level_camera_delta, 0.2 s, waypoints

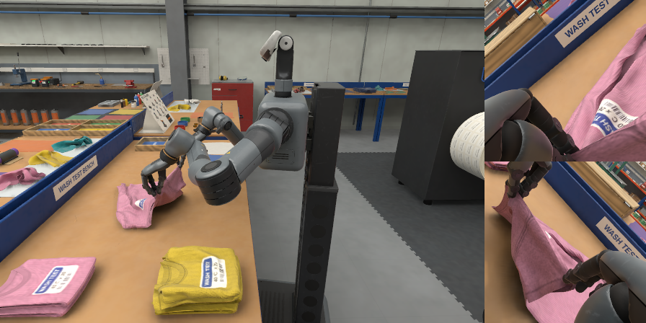R -212 457 1221, 0 100 0, -93 0 -37, 96, tips 17 -13 122, 29 105 124, 6 107 125, -18 106 121. L -312 478 985, 0 100 0, 100 0 2, 0, tips 16 -38 125, 24 -52 125, 6 -52 126, -13 -47 121. Base. Camera 606, 0 35 94, 100 -1 0

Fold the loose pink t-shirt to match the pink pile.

R500499502500501500500t501500500i500502499m500497500r500500500 L500500500500500500500t506463481i498524489m500512493r500500500 B500500500
